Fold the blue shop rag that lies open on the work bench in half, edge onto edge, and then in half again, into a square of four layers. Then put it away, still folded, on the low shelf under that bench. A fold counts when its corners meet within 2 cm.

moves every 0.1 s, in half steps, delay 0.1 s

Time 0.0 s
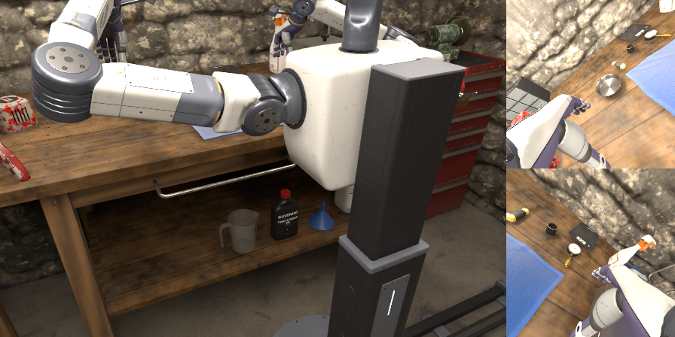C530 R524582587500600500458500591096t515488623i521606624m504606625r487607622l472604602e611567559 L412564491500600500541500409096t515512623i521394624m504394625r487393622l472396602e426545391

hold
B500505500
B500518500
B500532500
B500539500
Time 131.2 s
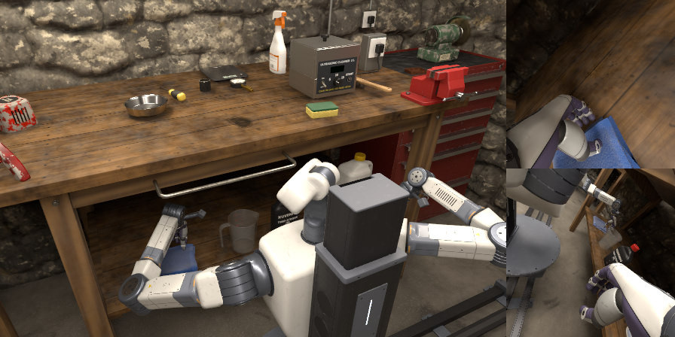C530 R612717514501600501400501508031t515524625i521570626m504569625r487570621l472572609e667675441 L423758538503599484518483403036t515479624i521428626m504427626r487426622l472425609e410722442

L500514500
L500508500
hold
hold
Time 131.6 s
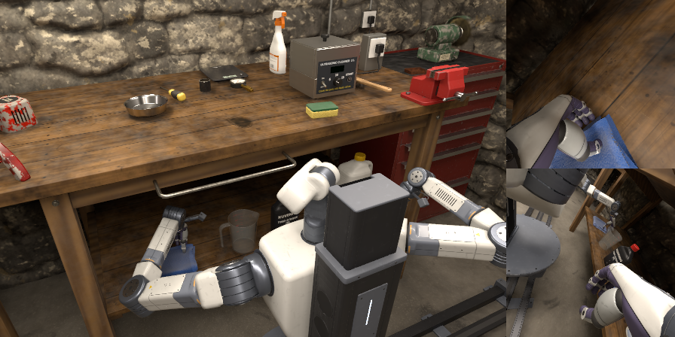C530 R612717514501600501400501508031t515524625i521570626m504569625r487570621l472572609e667675441 L423760538503599484518484403036t515479624i521428626m504427626r487426622l472425609e411723442

Lt501501500
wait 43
L500502500502500499500t501497500i500506500m500504500r500504500l500504500
Lt500495500i500507500m500506500r500505500l500505500
Li500507500r500505500l500505500
Lt500495500i500508500m500506500r500505500l500505500
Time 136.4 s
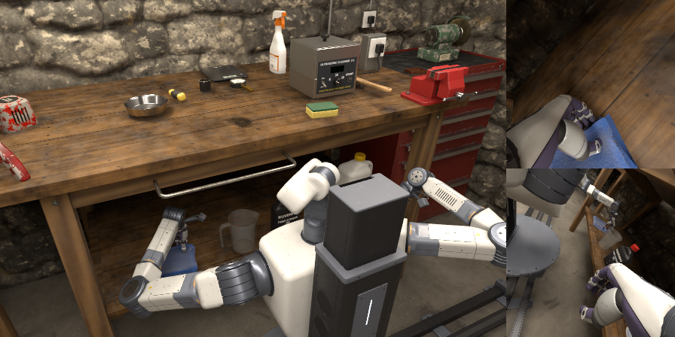C530 R612717514501600501400501508031t515524625i521570626m504569625r487570621l472572609e667675441 L423760538503599485518484403030t515477625i521433626m504431626r487430622l472429609e411723441

L500502500t500495500i500507500m500506500r500505500l500505500
Lt500494500i500508500m500506500r500505500l501506500
L500504500t500494499i500508499m500506499r500505500l501506500
Lt500493499i500508499m500506499r500505500l500506500
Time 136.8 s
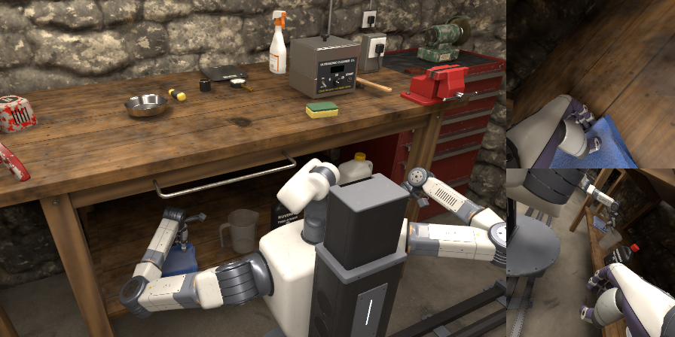C530 R612717514501600501400501508031t515524625i521570626m504569625r487570621l472572609e667675441 L423760538503599485518484403019t515474625i521441626m504438626r487436622l472435609e411723441

Lt500493500i500508499m500506500r500505500l500505500
Li500507499m500505500r500505500l500505500
Lt500498500i500507499m500505500r500505500l500506500
L500506500m500506500r500506500l500506500
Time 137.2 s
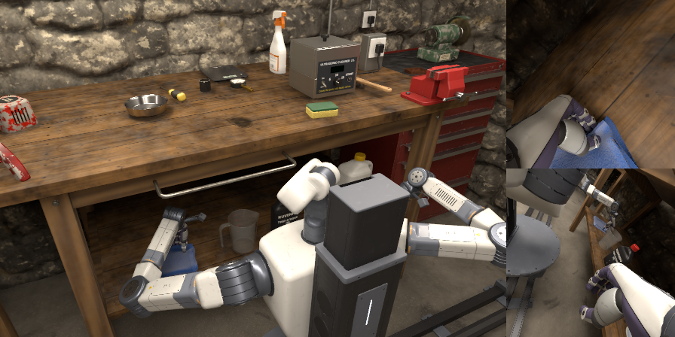C530 R612717514501600501400501509031t515524625i521570626m504569625r487570621l472572609e667675441 L423760538503599485518485403011t515472626i521448626m504444626r487443622l472442609e411723441

Lm500506500r500506500l500506500
Li500501500m500506500r500506500l500506500
Lt501489498i500502499m500502499r500506500
Lt502480495i499507497m500503497
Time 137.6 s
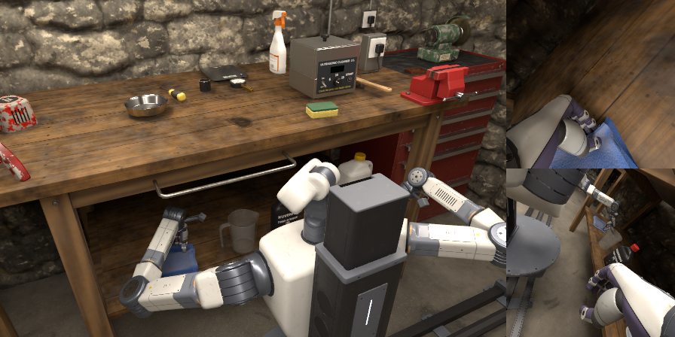C530 R612717514501600501400501509031t515524625i521570626m504569625r487570621l472572609e667675441 L423760538503599485518485403009t515475626i521451625m504450627r487450622l472450610e411723441

Lt502473492i499511495m500505496
Lt502473492i498512495
hold
Lt502475492m501506497
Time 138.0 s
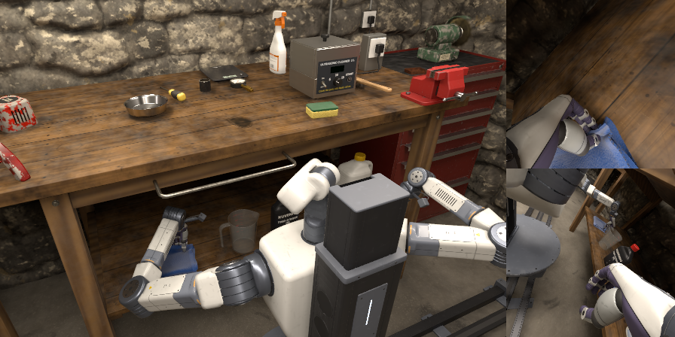C530 R612717514501600501400501508031t515524625i521570626m504569625r487570621l472572609e667675441 L423760538503599485518484403005t514470625i519450625m503449626r487453622l472451609e411723441

Li501514495m501507497
hold
Lt504475492
Lm502507497
L498504499t504474491
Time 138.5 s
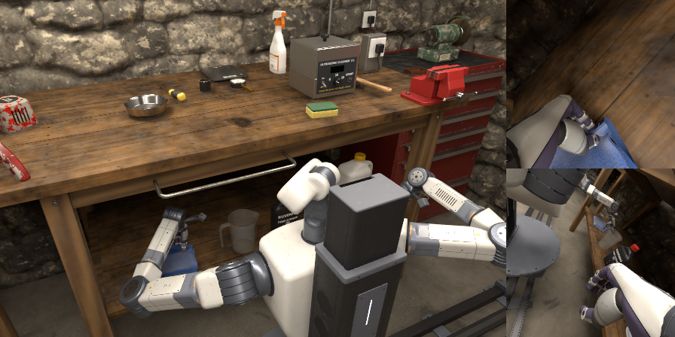C530 R612717514501600501400501509031t515524625i521570626m504569625r487570621l472572609e667675441 L424760538503599485518485403005t513470625i517451625m503449626r487453622l472451609e411723441

L498500499500502500500
L498492499
L498484499
L498476499
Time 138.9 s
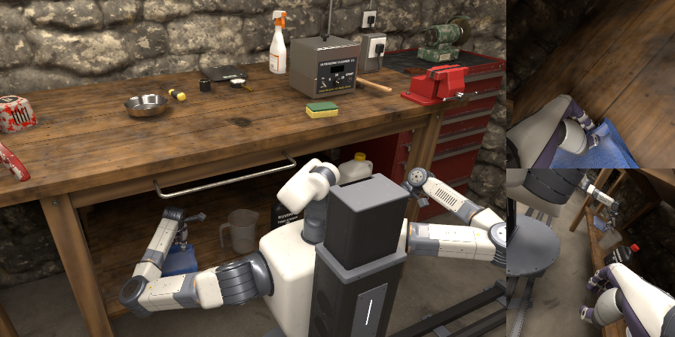C530 R612717514501600501400501508031t515524625i521570626m504569625r487570621l472572609e667675441 L423760538503599485518484403005t513470625i517452625m505449626r487453622l472451609e411723441

L500470500m500507496
L501466502
L500470500
L500478500
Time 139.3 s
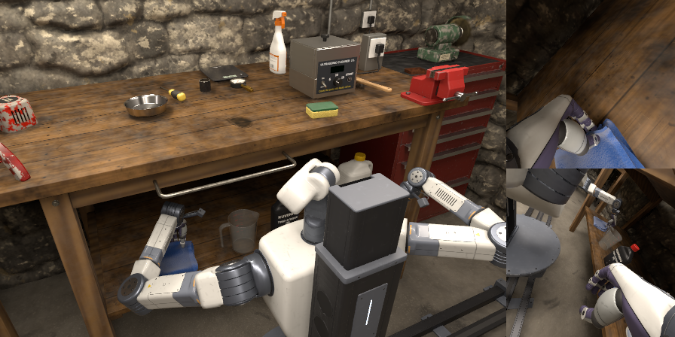C530 R612717514501600501400501508031t515524625i521570626m504569625r487570621l472572609e667675441 L423754538503599485518485403004t513470625i517452625m504449626r487453622l472451609e410721442

L500490500
hold
hold
hold
L500512500
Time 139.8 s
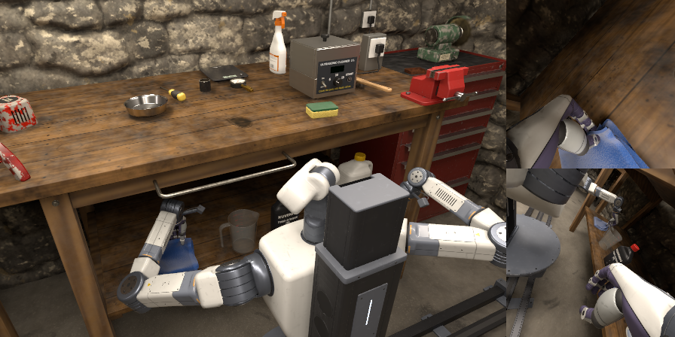C530 R612717514501600501400501508031t515524625i521570626m504569625r487570621l472572609e667675441 L423751538503599485518485403004t513470625i517452625m504449626r487453622l472451609e410720443

L502524501500498500500
L502534501
L500534500
L500528500
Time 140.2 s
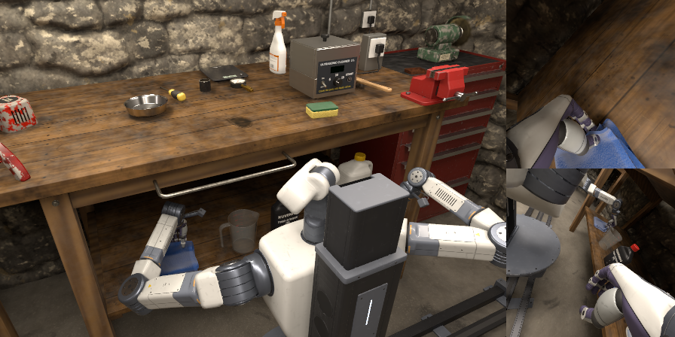C530 R612717514501600501400501508031t515524625i521570626m504569625r487570621l472572609e667675441 L423756538503599485518485403004t513470625i517452625m504449626r487453622l472451609e410722442

L500518500
L501510498t503483495i503506498m500500499r500494500l499494501
L501506496t502498498i503490501m499486500r499484501l498483501
L501504496t501509499i502477501m500481500r500476500l499475500
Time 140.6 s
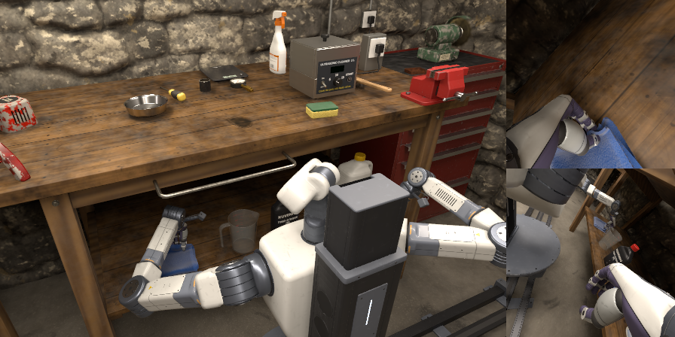C530 R612717514501600501400501508031t515524625i521570626m504569625r487570621l472572609e667675441 L423759538503599485518485403006t514470625i519451625m504447626r487450622l471448610e411723441

Lt501512499i501478500m500485499r500482500l501482500
L500500500t501513500i501481498m500488499r501492499l501491499
L499498502t501510500i501492499r501495499l502495499
L499498504i500498500
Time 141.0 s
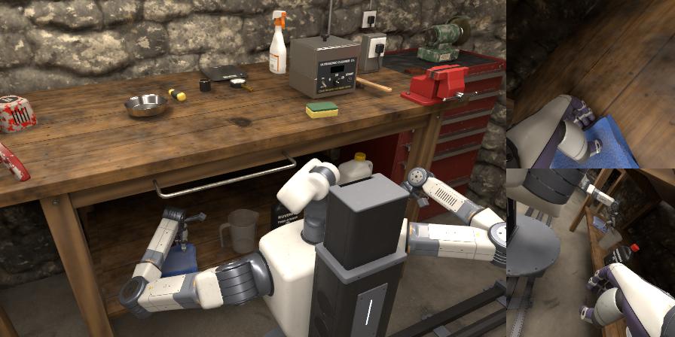C530 R612717514501600501400501509031t515524625i521570626m504569625r487570621l472572609e667675441 L423760537503599485518485403038t515480624i521426625m504428625r487430622l471427610e411723441

L498500507t500504500m500499500
L498502509t499499500
L498502509t499496500
L500502506
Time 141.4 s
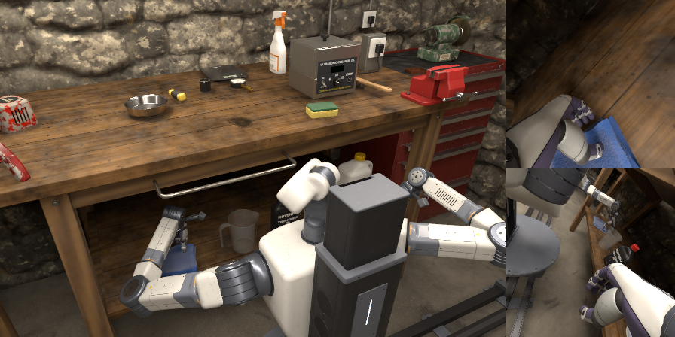C530 R612717514501600501400501509031t515524625i521570626m504569625r487570621l472572609e667675441 L423760539503599485518485403043t515484624i521426625m504426625r488426621l473424609e411723442

L500500506
L500502506496500499500t500497500
L497504505491500498500
L499504502t501498501
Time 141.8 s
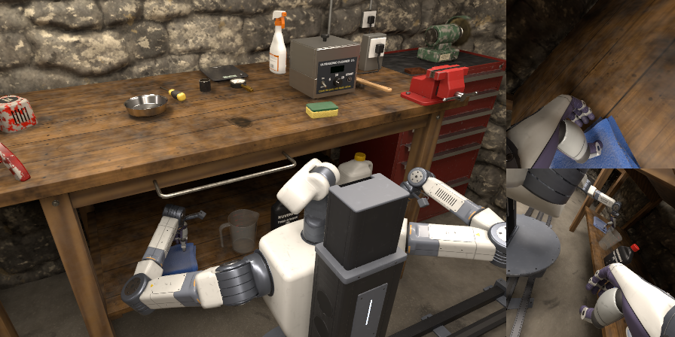C530 R612717514501600501400501508031t515524625i521570626m504569625r487570621l472572609e667675441 L423760540504598483518482403040t515481624i521426625m504426625r488426621l473424609e412723444

L501502502
hold
hold
L500502500
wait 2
Lt500499499
L499502498498500501500t500495499i500502500r500505500l500505500
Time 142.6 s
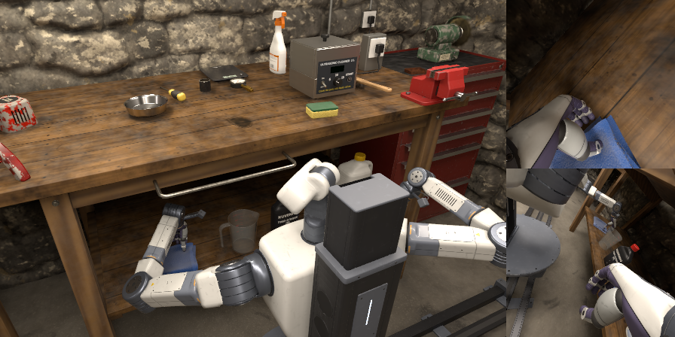C530 R612717514501600501400501508031t515524625i521570626m504569625r487570621l472572609e667675441 L423760540504598481518481404039t515480625i521426625m504426625r488426621l473424609e412723445

L501502496496500501500t501489498i500504499m500502500
L501502496494500500500t500495500i500505500m500505500
L501502496494500500500i500504500
L501502496t500498500i500503500m500505500r500503500l500503500
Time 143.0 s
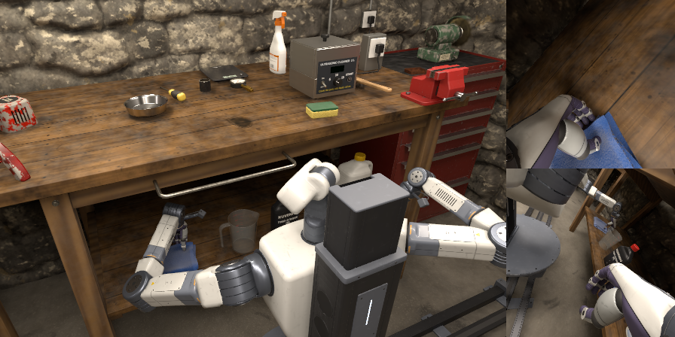C530 R612717514501600501400501509031t515524625i521570626m504569625r487570621l472572609e667675441 L423761539504597478518477404029t515474624i521430625m504429625r488431621l473428609e412723446

L502502493498500501500t500501500i501500500m500499500r500504500l500505500
L501500496498500499500t501493499i500504500m500501500r500504500
Lt501486496i500508498m500503499l500503500
L499500498506500500500t502482495i499510498m500506499
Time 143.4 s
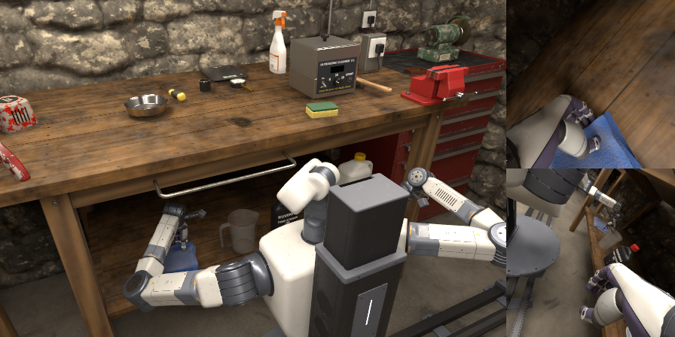C530 R612717514501600501400501509031t515524625i521570626m504569625r487570621l472572609e667675441 L423761538504597476518475405024t515471624i521433625m504431625r488435621l473433609e412723446

L500498494520500505500t501484495i500508498m500506499r500502500l500502500
L500496492529500507500i500506499r500503500l500503500
L502494491531500506500t501490497i500507498m500504499r500504500l500503500
L502496493524500504500l500503500
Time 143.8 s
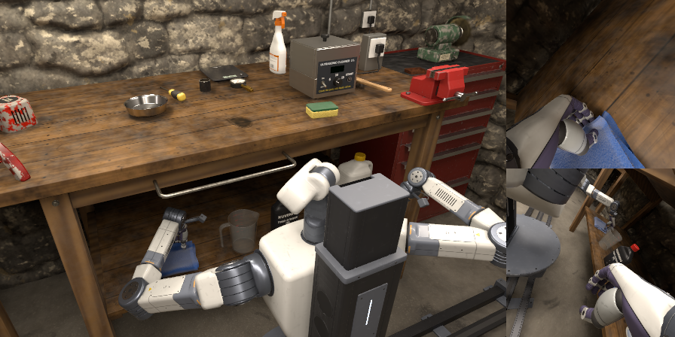C530 R612717514501600501400501508031t515524625i521570626m504569625r487570621l472572609e667675441 L423760538501599490519490402008t516461621i521438624m504436624r488437621l473436609e411724440

Lr500502500
Lt501493498r500502500l500502500
Lt500495499i499506499
Lt501491497i499508498m500504499
Lt501489496l500501500
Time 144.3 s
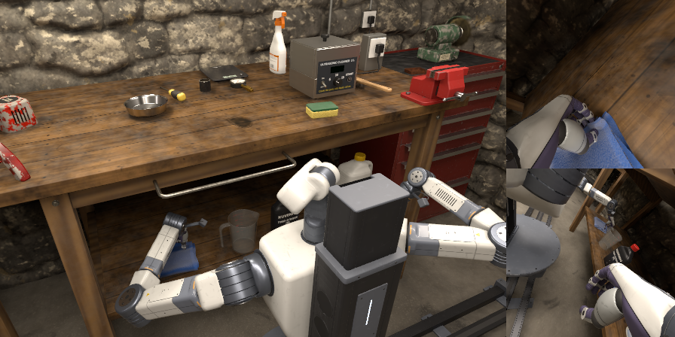C530 R612717514501600501400501509031t515524625i521570626m504569625r487570621l472572609e667675441 L423760537500600498519498402007t516460622i521439625m504437624r488441621l472439609e410725435

Li500509497m500505499r500502500
Lt501488496l500501500
Ll500501500
Li500510497l500501500
Lm501505498r500501500l500501500
L500496500502500499500t501488495
L500490500i499510497l500501500
L500482500e494486500
